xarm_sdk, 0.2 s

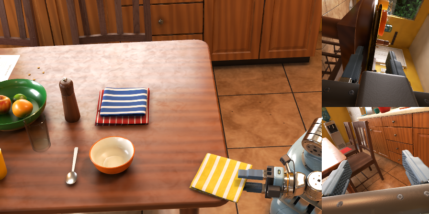R 306 -278 200, 98 18 -7, 18 -98 -8, 94. L 101 639 14, 82 57 -2, 2 1 100, 44. Camera -478 1533 1195, 55 -54 -64, -72 -69 -4
right.set_servo_cartesian([305.6, -278.5, 200.2, -130.7, -83.9, -38.9])
right.set_gripper_position(850)
left.set_servo_cartesian([100.6, 638.7, 14.0, 91.2, -0.2, 124.5])
left.set_gripper_position(399)

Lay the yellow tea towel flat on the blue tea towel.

right.set_servo_cartesian([305.7, -278.2, 200.2, -130.6, -83.9, -39.0])
left.set_servo_cartesian([100.1, 639.3, 13.4, 91.2, -0.2, 124.5])
left.set_gripper_position(37)
